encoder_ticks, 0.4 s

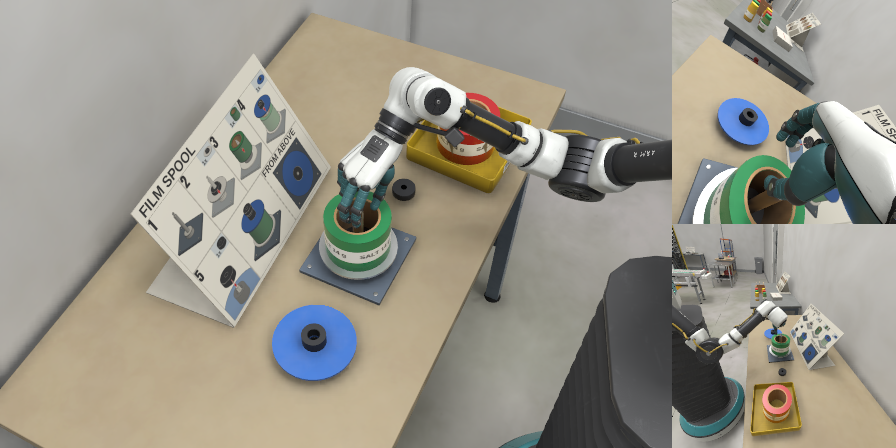R joints 26 30 98 70 -87 -41, 526 -256 183, 14 21 -97, 53 81 25, 45, tips 15 17 125, 23 76 125, 6 77 125, -10 40 64, -21 38 59. Torso joints 447. Base. Camera 424 576 1251, 11 -60 -80, -99 -14 -3
2345,2385,3168,2844,1064,1576,45,15,17,125,23,76,125,6,77,125,-10,40,64,-21,38,59,447,0,0,2048

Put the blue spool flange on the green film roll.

2432,2131,3058,2561,949,1493,44,16,17,125,23,76,125,6,77,126,-10,40,66,-21,39,60,447,0,0,2048
